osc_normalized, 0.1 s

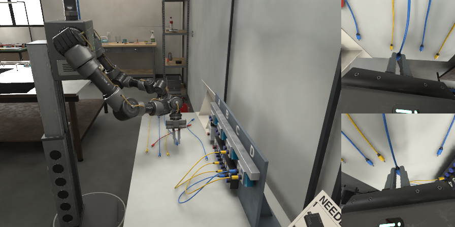R 547 -235 82, -4 -44 -90, 98 -17 4, 12. L 582 258 97, 30 37 -88, -86 51 -8, 12. Base. Camera 293 -1440 731, 17 92 -37, 98 -18 0

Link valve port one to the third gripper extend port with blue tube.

[0.003, -0.022, 0.042, -0.005, -0.006, 0.107, 1.00, -0.028, -0.076, 0.066, -0.029, -0.011, -0.065, 0.99, 0.000, 0.000, 0.000]
